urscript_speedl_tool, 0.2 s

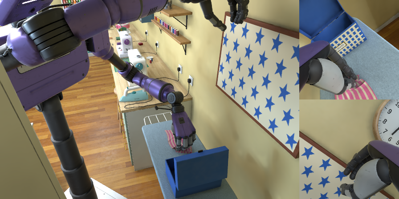R 340 227 968, 51 85 12, 83 -53 20, 31, tips 26 54 218, 37 110 219, 7 110 219, -22 111 213, -48 114 191. L 136 1033 1002, 0 100 0, -24 0 97, 0, tips 26 -72 218, 36 -92 221, 7 -87 219, -22 -88 213, -48 -92 192. Camera 1944, -3 54 84, 100 6 0

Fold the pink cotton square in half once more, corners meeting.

speedl(in_tool([0.000, 0.000, 0.000, 0.00, 0.00, 0.00]), a=5) # right
rq_move(208) # right
set_thumb([0.000, 0.000, 0.000]) # right
set_index([0.000, 0.000, 0.000]) # right
set_middle([0.000, 0.000, 0.000]) # right
set_ring([0.000, 0.000, 0.000]) # right
set_little([0.000, 0.000, 0.000]) # right
speedl(in_tool([0.000, 0.000, 0.000, 0.00, 0.00, 0.00]), a=5) # left
rq_move(255) # left
set_thumb([-0.006, 0.094, 0.033]) # left
set_index([0.007, -0.086, 0.029]) # left
set_middle([-0.004, -0.066, 0.016]) # left
set_ring([-0.002, -0.055, 0.007]) # left
set_little([-0.005, -0.035, 0.002]) # left
